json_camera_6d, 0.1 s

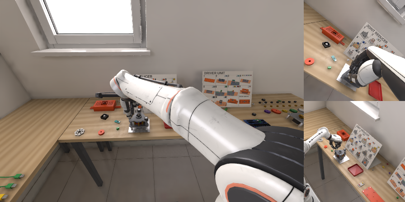R -130 75 678, 0 83 56, -7 -56 82, 15, tips 22 47 177, 34 83 178, 8 83 178, -14 61 79, -31 59 72. Base. Camera 586, 0 -83 -56
{"arm": {"position": [-0.130, 0.075, 0.678], "rotation": [-0.998, 0.040, -0.056, -0.069, -0.562, 0.824], "gripper": 0.015, "thumb": [0.022, 0.047, 0.177], "index": [0.034, 0.083, 0.178], "middle": [0.008, 0.083, 0.178], "ring": [-0.014, 0.061, 0.079], "little": [-0.031, 0.059, 0.072]}, "base": [0.000, 0.000, 0.000]}

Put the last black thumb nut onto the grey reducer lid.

{"arm": {"position": [-0.133, 0.086, 0.684], "rotation": [-0.997, 0.034, -0.062, -0.071, -0.559, 0.826], "gripper": 0.000, "thumb": [0.024, 0.062, 0.172], "index": [0.032, 0.074, 0.175], "middle": [0.008, 0.075, 0.175], "ring": [-0.014, 0.062, 0.079], "little": [-0.030, 0.059, 0.072]}, "base": [0.000, 0.000, 0.000]}
